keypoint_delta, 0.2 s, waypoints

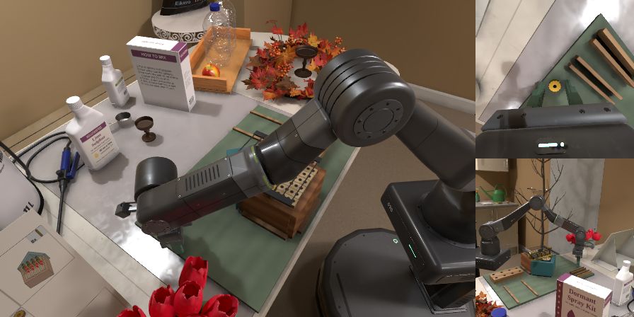R -159 641 339, 0 100 0, -18 0 98, 40. Camera 671, -2 73 69, 100 2 0

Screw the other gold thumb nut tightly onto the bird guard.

R501502500492500539506501461
